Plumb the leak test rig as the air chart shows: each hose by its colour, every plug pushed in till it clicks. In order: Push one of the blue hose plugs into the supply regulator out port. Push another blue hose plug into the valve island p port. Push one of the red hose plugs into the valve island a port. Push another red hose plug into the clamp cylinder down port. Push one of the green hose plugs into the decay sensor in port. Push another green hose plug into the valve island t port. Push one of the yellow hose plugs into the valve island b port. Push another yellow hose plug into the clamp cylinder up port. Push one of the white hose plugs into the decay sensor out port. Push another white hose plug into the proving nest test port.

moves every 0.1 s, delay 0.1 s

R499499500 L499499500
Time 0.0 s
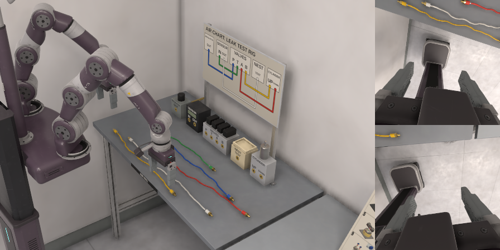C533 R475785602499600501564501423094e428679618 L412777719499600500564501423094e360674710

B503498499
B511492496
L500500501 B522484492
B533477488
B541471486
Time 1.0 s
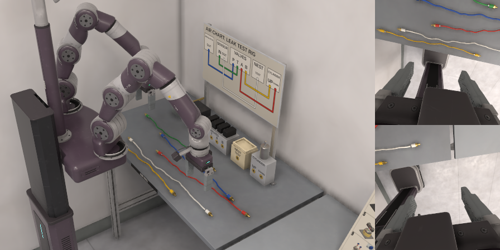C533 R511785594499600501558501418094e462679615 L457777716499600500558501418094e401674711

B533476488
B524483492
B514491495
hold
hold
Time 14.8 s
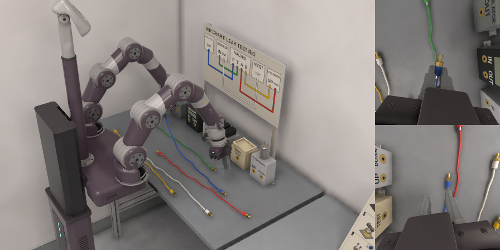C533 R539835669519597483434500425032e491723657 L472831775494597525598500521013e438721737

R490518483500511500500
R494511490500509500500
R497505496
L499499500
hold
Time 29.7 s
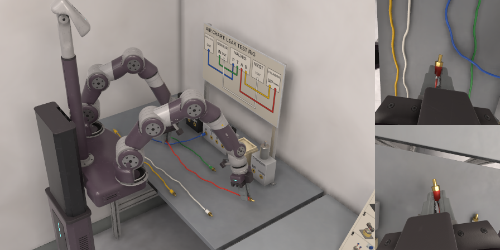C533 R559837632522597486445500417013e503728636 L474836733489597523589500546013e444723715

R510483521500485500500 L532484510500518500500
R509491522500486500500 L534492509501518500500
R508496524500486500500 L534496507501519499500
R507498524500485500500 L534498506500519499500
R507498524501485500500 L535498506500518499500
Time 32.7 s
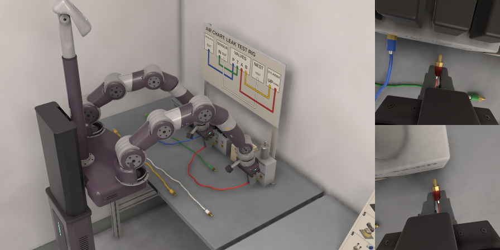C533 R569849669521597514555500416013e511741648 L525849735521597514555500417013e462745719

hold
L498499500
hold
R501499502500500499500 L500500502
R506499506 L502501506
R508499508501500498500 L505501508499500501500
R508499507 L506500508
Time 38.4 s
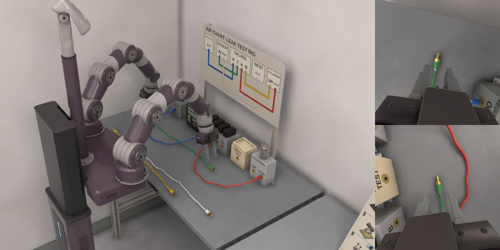C533 R526843706516596479420501440032e486737680 L449842815486597521583500556032e430736762

hold
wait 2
R500499498 L500499498
R500499497 L500499497
hold
hold
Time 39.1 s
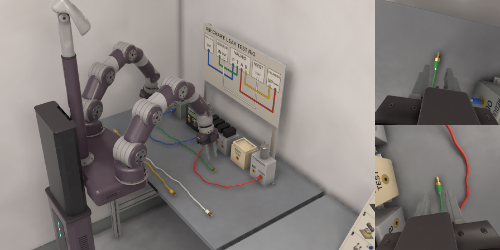C533 R527843705516597479420501440032e486737679 L449843814486597521583500556032e430736762

hold
R499511498500501501500 L500510499500498500500
R499524498500502501500 L500522498
R500528498 L500527498500499501500
R500525499500501500500 L500524499500499500500
R499519499 L500518498
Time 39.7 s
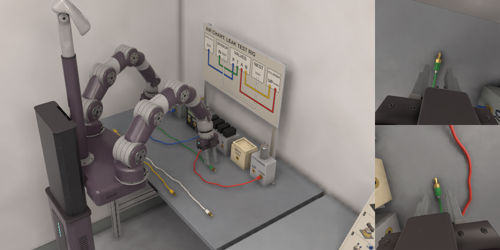C533 R526850705515597479419500442032e488743682 L449849814485597521582500558032e432742764

R498512498 L499512498
R499505498 L499505498501500500500
L500500499
hold
R500501499500500500468 L500499499500500500468
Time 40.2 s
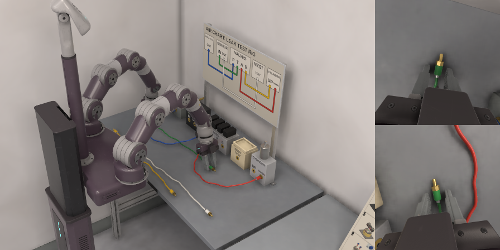C533 R526857705515597478418500442032e489747683 L449857813485597521581500559032e433747766

hold
hold
hold
hold
hold
R501487499500498500500 L500485499500502500500
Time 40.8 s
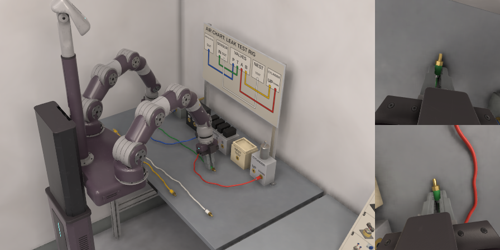C533 R526857705514597478418499442013e489747683 L449857814485597521581500559013e433747766

R501473499500496500500 L501471499500504500500
R500461501500491500500 L503460498500509500500
R500455504500486500500 L507455497500515500500
R500457508500483500500 L512457495500518500500
R500465512500482500500 L516465493500518500500
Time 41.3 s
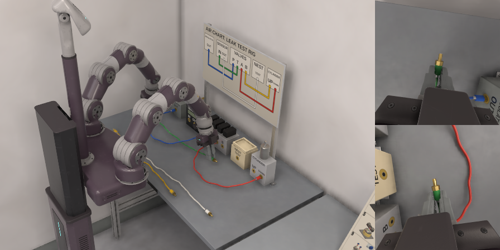C533 R527845706517597481425500434013e485736679 L451844814487597523587500549013e430735761

R499476517499482500500 L520476490500518501500
R497487520499483501500 L523486487499519501500
R495494523500483501500 L525493484499519500500
R494497524501482500500 L526497483500519499500
R493499523501482500500 L526499482500519499500
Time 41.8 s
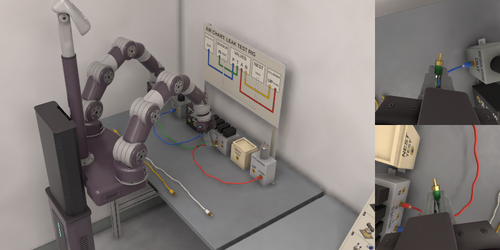C533 R526831716522597487454499411013e481731680 L462831808496597525599501513013e431728754

R493499523501482500500 L526499481500519500500
R493499523501482500500 L525499481500518500500
R493499524501482500500 L525499480499518500500
R491499523500482500500 L524499479499519500500
R490499521500482500500 L521499479500519499500
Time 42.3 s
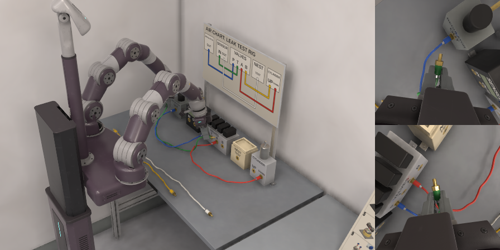C533 R522831730525597496487500401013e478734684 L476831798505597525597501477013e436727749

R489499519501482501500 L518498478500518499500
R488500517501482501500 L516499478499518500500
R489502515501483500500 L513503480499519500500
R491507512500483500500 L511508484500519500500
R493514509500482500500 L508514488500519500500
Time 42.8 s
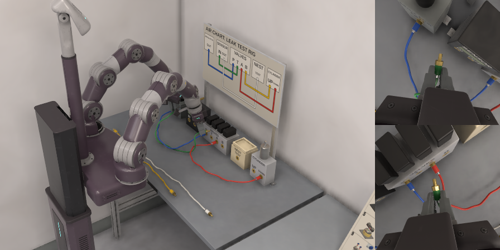C533 R517832741525597505521500402013e476735687 L486831787514597521583500444013e439726744

R495521506500482501500 L505521491500518500500
R498527503501483501500 L504527495500517500500
R501530502501485500500 L504529499500516500500
R505525504500490500500 L506524503500511499500
R509518505500495500500 L508517505500506499500
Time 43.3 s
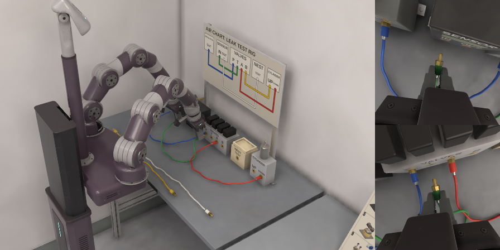C533 R515844745521597513551500414013e478743690 L489844783519597515560500420013e443734747

R507509503 L506508504
hold
hold
L499498498
hold
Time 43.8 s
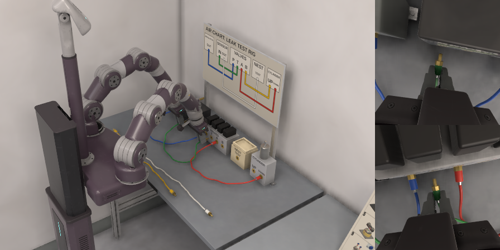C533 R518849746521597514555500417013e480748692 L492849785521597514556500417013e445739750

hold
hold
R504499500501500499500 L503500502
R507499502502500499500 L506500504500501501500
R508499503 L507500505
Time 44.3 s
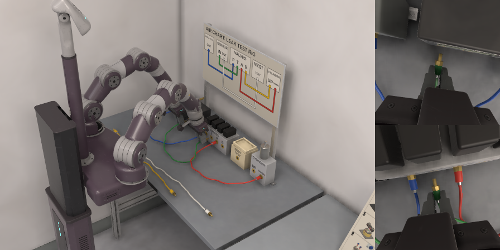C533 R519849747521597514555500417013e480748692 L493849786521597514556500417013e445739750

R508499503 L507499504
R507499504 L507499504501500499500
R506499504 L506498504
L506498504
R504499502 L504499502
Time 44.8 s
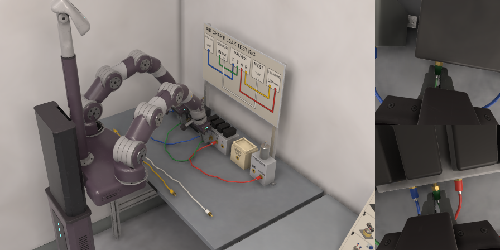C533 R522850749521597514555500417013e482751693 L496849788520597514555500417013e447742751

hold
hold
R506498503501501499500 L506499504
R509498505 L509498505
R510497505 L509498505
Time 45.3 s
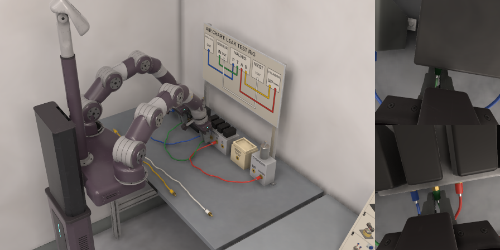C533 R523850749521597514555500416013e483752693 L497849789520597513555500417013e447743751

R511497506 L511497507
R512497508 L512497508
R513497508 L513497508
R510497506
L510497506
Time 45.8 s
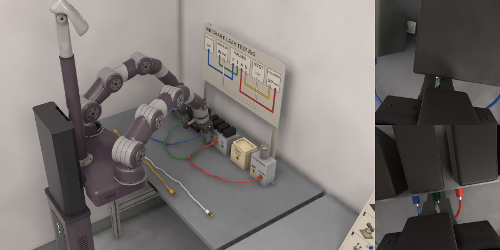C533 R525849750520597513555500416013e484755693 L498849790518598512555500417013e448745752

hold
hold
R506498503 L505498503
R502498500502500497519 L502498500502500497519
R501498499 L501498500
hold
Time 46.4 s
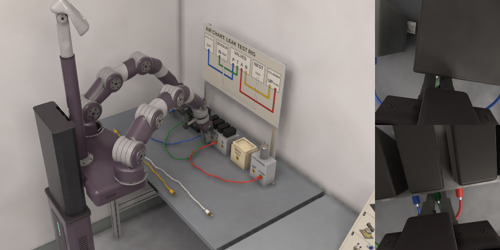C533 R525849750521597514555500416031e484753693 L499849790520597513555500417024e448744752

R497498498
R497495498 L497495497
R497484497 L497485497
R496474495500502500500 L495474497500498500500
R492474487500508500500 L487474495500493500500
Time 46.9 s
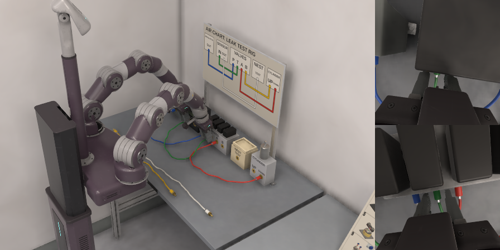C533 R525847750522596515555500416032e482750692 L498846790521597514555500417032e447741751

R488482479500514500500 L479482493500487500500
R486491474500517501500 L474490493500483500500
R486497471500518501500 L472496494500482501500
R485499467500518500500 L469499495500482501500
R483500464500518500500 L465500495500483500500
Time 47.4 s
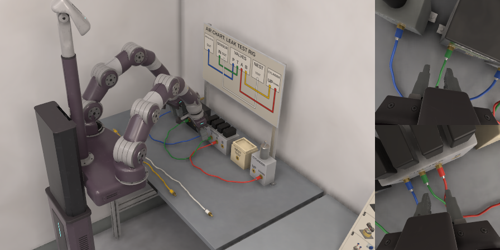C533 R518839739525596509533501406032e478738687 L487838787517597519574500432032e441731747

R481500460499518501500 L460499493500483500500
R480500457499519501500 L458499493500482500500
R480500456500519501500 L458499493500482501500
R481500457500518501500 L458499493500483501500
R481500457499518501500 L458499493500483501500
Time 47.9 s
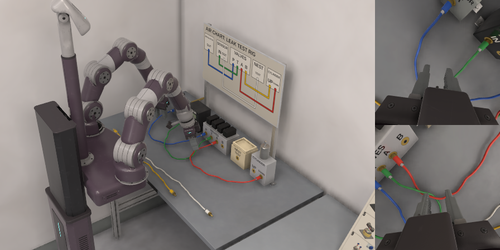C533 R508839718526596501499501400032e472728679 L466838785510597523592500460032e431724745

R480500456499518500500 L457500493500482500500
R480500456499519500500 L457500493500482500500
R479501456499519501500 L457499493500482501500
R480501456500518501500 L457499493500482501500
R480501457500518501500 L458499493500483501500
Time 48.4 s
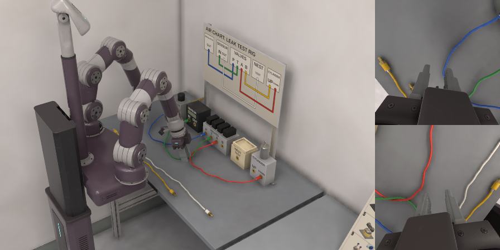C533 R497839695525597492465501406032e466722670 L443838782503597525600499492032e419722741

R480501458499518501500e494493486 L459500493500483501500
R481503459499519500500 L460502493501482501500
R483505463499519500500 L464504494501482501500
R485506468500518501500 L469504495500483501500e490502500
R487506474500518501500 L474505496500483501500e495500505
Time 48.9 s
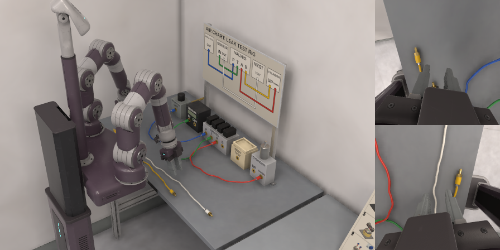C533 R487840674520597484435501424032e462720660 L421839778494597525597499526032e408722736

R490505481499517501500 L480505497500484501500
R493504485499514501500 L485505497500487501500
R495503489500510500500 L490503498500490501500
R497502494500505500500 L495500498
L498499499500498500500
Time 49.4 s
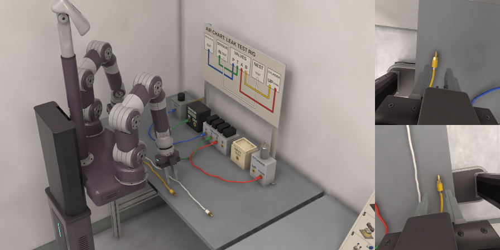C533 R482843664514597479417500445032e462721658 L411842777487597522587500550032e406724737

hold
hold
hold
hold
R500508498 L499507499
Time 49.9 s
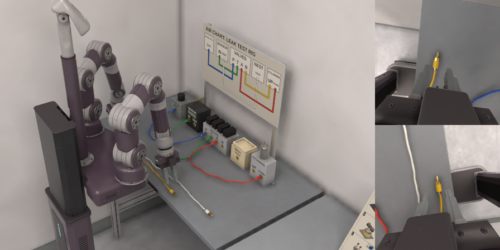C533 R481843664514597479416500446032e462721658 L411842777486597522586500552032e406724737

R500516497 L499516499501499500500
R500520496 L499521499501498500500
R500522497500501499500 L499522499
R499520498 L499520498
R499515499 L499516499
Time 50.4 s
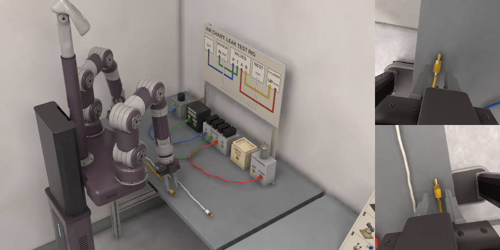C533 R482852663514597478416500446032e464728661 L410851777486596522585500553032e407732739

R500510499 L500511499e502509505
R500507499 L500507499
R500504499
hold
L500501500
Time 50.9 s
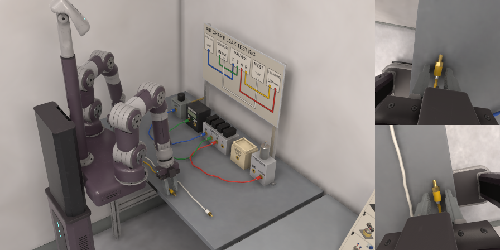C533 R481857662514597478416500446032e465733662 L410857777486596522585500553032e408736741

R500502500500500500468 L500501500500499500468
hold
hold
hold
hold
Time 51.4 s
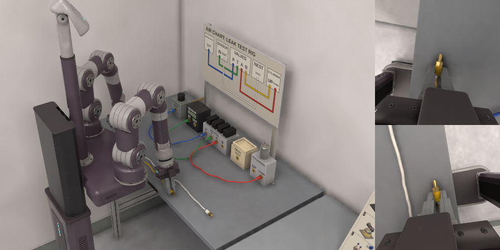C533 R481857662514597478416500446013e465733662 L410857776486596522584500554013e408736741

hold
R503490500500498499500 L502488501500502500500
R505476502500496499500 L504475501500505500500
R511464504500491500500 L512463501500509500500
R518458507499487500500 L522458501500512500500
R526461510499485500500 L533461500499514500500
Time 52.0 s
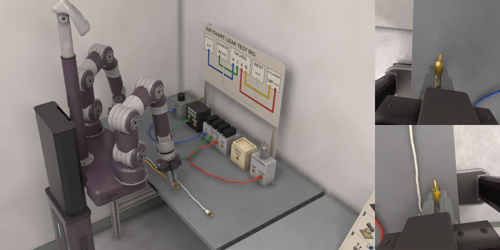C533 R485845664516597481422501438013e463725658 L414845777488596524589500545013e407728738

R533467512499485500500 L541468498499515500500
R538476514499486500500e514485500 L548477496499515500500e509488496
R540483514499486500500 L552484493499514500500
R540490513500487499500 L553490488500513500500
R538495511500487499500 L553496485500513499500
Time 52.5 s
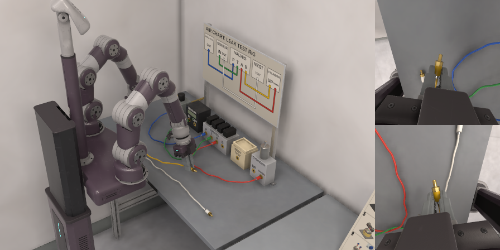C533 R504831672520597485441500419013e468714656 L438831775494596526598501520013e415717734

R537497510500487499500 L553498484499512499500
R537498510500488499500 L553499483499512499500
R537498510500488499500 L552499483499512499500
R537498510500488499500 L552499482499512499500
R536498510500488499500 L552499482500512499500
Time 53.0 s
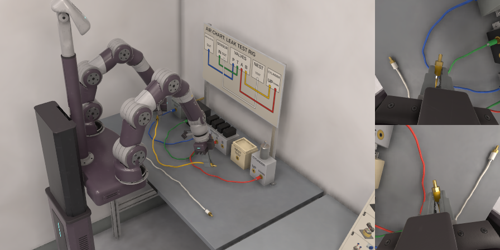C533 R524831677523597490461500408013e479717658 L466831767499596527600501498013e428720730

R536499510500488499500 L552499482500512499500
R536499509500488499500 L552499482499512499500
R535498508500488500500 L551499481499512499500
R532498506500487500500 L550499477500513499500
R529499504501487499500 L548499473500513499500
